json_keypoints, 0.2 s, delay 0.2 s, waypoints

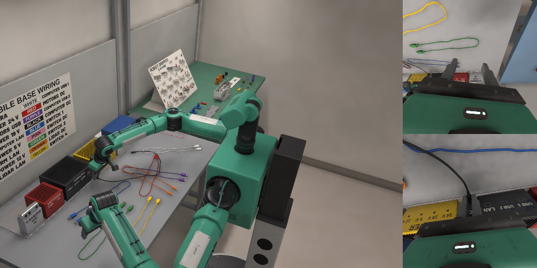R 722 79 54, 30 0 -95, 2 100 0, 10. L 457 449 174, 38 -14 -91, 34 94 0, 60. Base. Camera -152 1166 1178, 27 -80 -53, -92 -37 9
{"right": {"points": [686.3, 78.9, 168.6, 722.0, 63.5, 54.1, 722.6, 93.6, 54.2]}, "left": {"points": [411.4, 465.8, 283.6, 470.9, 486.7, 174.0, 443.5, 411.6, 174.0]}, "base": [0.0, 0.0, 0.000]}

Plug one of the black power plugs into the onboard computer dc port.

{"right": {"points": [711.5, 76.8, 168.7, 747.2, 66.6, 54.2, 747.6, 86.6, 54.3]}, "left": {"points": [411.7, 465.6, 283.5, 471.4, 486.5, 173.9, 443.9, 411.4, 173.8]}, "base": [0.0, 0.7, 0.000]}
